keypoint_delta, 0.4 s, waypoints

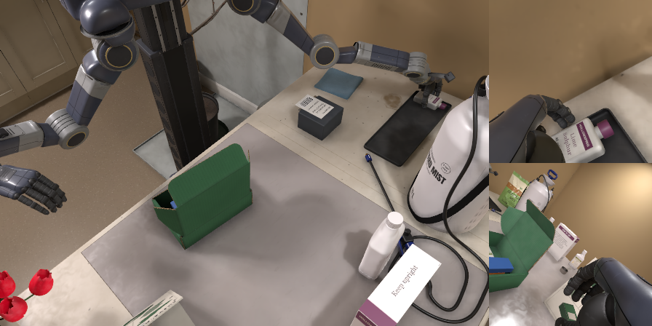R -502 718 508, 45 88 -13, 85 -47 -24, 31, tips 15 24 125, 21 70 126, 4 69 125, -13 70 121, -28 72 109. L 631 942 1066, 18 98 -10, -68 5 -74, 66, tips 15 -6 124, 24 -87 126, 6 -87 125, -10 -40 66, -21 -39 59. Base. Camera 1719, -5 76 64, 100 6 0

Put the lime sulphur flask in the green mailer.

R500500500496502501504498499t500500500i500500500l500500500 L500501500507499507495499494t500495500i500504500m500505500r500500499l499500500 B500500500
